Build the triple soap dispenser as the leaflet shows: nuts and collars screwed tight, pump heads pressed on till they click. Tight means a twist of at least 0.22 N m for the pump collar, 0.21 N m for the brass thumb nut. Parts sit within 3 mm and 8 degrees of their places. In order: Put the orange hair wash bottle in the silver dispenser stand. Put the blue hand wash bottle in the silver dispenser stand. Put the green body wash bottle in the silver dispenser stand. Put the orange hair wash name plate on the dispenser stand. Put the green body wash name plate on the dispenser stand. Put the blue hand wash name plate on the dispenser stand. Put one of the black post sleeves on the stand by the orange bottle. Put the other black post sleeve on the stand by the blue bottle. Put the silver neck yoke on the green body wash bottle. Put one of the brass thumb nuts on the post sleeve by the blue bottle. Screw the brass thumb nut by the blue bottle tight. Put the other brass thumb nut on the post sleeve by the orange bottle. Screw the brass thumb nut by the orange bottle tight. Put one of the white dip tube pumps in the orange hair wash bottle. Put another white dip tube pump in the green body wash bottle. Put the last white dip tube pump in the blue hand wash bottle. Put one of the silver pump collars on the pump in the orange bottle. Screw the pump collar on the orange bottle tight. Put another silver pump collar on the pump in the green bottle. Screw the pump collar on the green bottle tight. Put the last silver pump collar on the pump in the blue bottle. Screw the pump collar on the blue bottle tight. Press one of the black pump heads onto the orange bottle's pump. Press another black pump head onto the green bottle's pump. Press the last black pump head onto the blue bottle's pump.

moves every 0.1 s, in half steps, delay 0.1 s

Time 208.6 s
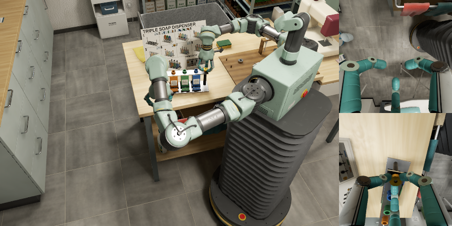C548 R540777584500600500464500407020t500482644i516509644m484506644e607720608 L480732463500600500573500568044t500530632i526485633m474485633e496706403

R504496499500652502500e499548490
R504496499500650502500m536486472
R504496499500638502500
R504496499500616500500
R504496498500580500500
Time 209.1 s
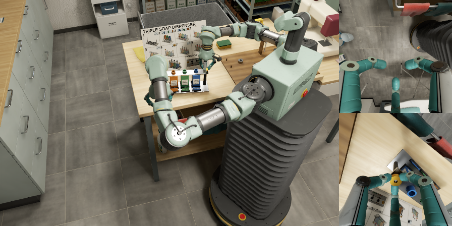C548 R540777584500600500402500481019t500482644i516509644m484507644e607729607 L480732463500600500573500568044t500530632i526485633m474485633e496706403

Rt500519490i470484478m531489479
Rt500515493i474486483m527492484
Rt500516491i473485481m529491481
Rt500520489i469484477m532488478
Rt500523486i466482472m534486473
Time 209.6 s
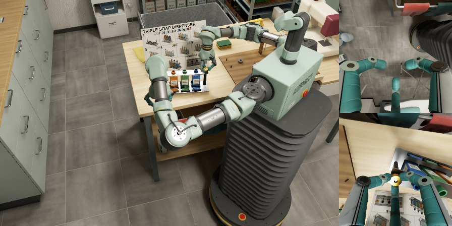C548 R540777584500600500401500516020t500482644i516508645m485508645e606731606 L480732464500600500573500568044t500530632i526485633m474485633e496706403

Rt500519490i472485480m528487481
Rt500506497i489494495m511496495
R504498498500494500500t500499500i501500500m499500500
R504498498500470500500t500498500i502501500m498501500
R504498498500440500500t500498500i502501500m499501500
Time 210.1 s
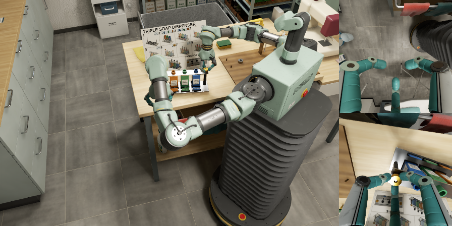C548 R540777584500600500401500515023t500480644i517509645m482508645e606731606 L480732463500600500573500568044t500530632i526485633m474485633e496706403

R504498499500406500500
R504498499500380500500
R502498500500364500500t500501500m502501499
R502498498500358500500
R502496500500356500500m502501499
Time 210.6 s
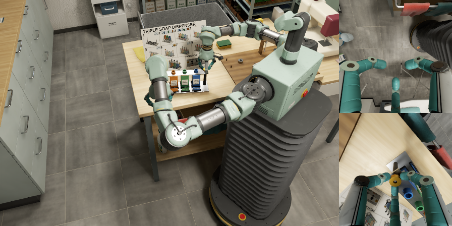C548 R540777583500600500414500448026t500479644i519510645m481509645e607726607 L480732463500600500573500568044t500530632i526485633m474485633e496706403

R504496499500354500500
R502498502500354500500m503500499
R502498502500352500500m501499500
R502498500500352500500m500499500e496470501
R504498499500354500500t500502499
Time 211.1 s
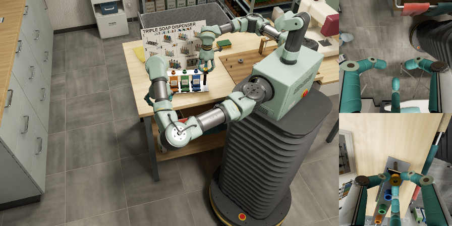C548 R540777584500600500496500400026t500479645i519510645m482510645e607718608 L480732463500600500573500568044t500530632i526485633m474485633e496706403

R504498499500354500500t500501499
R504496499500354500500
R504496499500352500500
R504496498500352500500
R504498499500352500500
